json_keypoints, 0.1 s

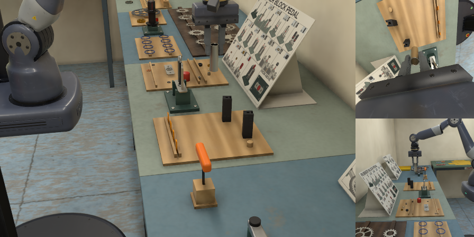R 549 -134 1071, 0 0 -100, -100 0 0, 22. Base. Camera 295 -1205 1456, 13 87 -47, 99 -15 -2
{"arm": {"points": [549.3, -133.0, 1190.8, 570.3, -133.5, 1070.7, 527.9, -133.6, 1070.8]}, "base": [0.0, 0.0, 0.000]}

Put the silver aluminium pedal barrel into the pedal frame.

{"arm": {"points": [531.8, -95.6, 1201.2, 550.6, -95.6, 1081.2, 512.1, -95.7, 1081.3]}, "base": [0.1, 0.0, 0.000]}
